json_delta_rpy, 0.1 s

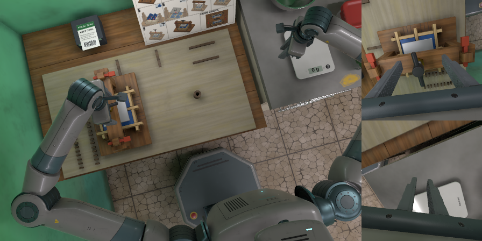R 594 -338 165, 0 0 -100, 84 -54 0, 24. L 564 355 231, 0 0 -100, -100 8 0, 94. Base. Camera 358 157 1199, 9 -3 -100, -29 -96 0

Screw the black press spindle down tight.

{"left": {"position": {"x": -14.6, "y": -5.9, "z": 0.3}, "rotation": {"roll": 0.1, "pitch": -0.1, "yaw": 2.9}}}
